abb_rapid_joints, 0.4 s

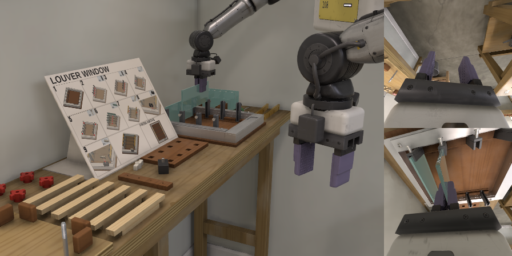R joints -6 88 -29 100 81 -56 -44, 332 -578 138, 0 0 -100, -83 55 0, 4. L joints 30 91 -65 137 63 -66 87, 266 401 200, 0 1 -100, -57 82 1, 52. Torso joints 592. Base. Camera 527 1003 453, -10 -95 -28, -99 10 0
T_ROB_R: MoveAbsJ [-6.2,87.7,-28.7,99.6,80.7,-56.1,-43.7], vmax, fine, tool0;
T_ROB_R: g_MoveTo 4.4;
T_ROB_L: MoveAbsJ [30.4,91.2,-65.5,136.7,63.2,-66.3,86.7], vmax, fine, tool0;
T_ROB_L: g_MoveTo 52.1;
Set_torso [591.8];
Set_base [0.0,0.0,0.0];

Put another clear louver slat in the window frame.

T_ROB_R: MoveAbsJ [-6.1,87.0,-28.7,99.1,80.3,-56.1,-43.9], vmax, fine, tool0;
T_ROB_R: g_MoveTo 1.9;
Set_base [0.1,0.1,0.0];
